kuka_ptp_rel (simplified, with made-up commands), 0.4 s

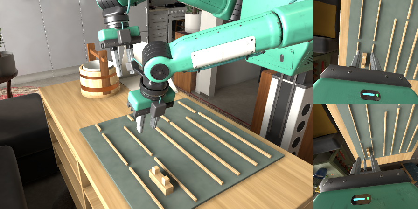R joints 110 5 -120 47 -42 75 123, 770 -6 293, 0 29 -96, -100 1 0, 30. L joints 104 17 -123 56 -46 66 115, 772 122 174, 0 -30 -95, -100 1 0, 30. Torso joints 710. Base. Camera 1050 643 541, -46 -77 -45, -86 51 0

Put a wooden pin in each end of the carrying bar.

R: PTP_REL {A1 -0.14, A2 0.05, A3 0.02, A4 -0.22, A5 0.02, A6 0.09, A7 -0.21}
L: PTP_REL {A1 -0.13, A2 -0.25, A3 0.01, A4 -0.37, A5 0.03, A6 0.13, A7 -0.03}
SET_base({forward 1.3, left 86.9, turn_left 1.37})
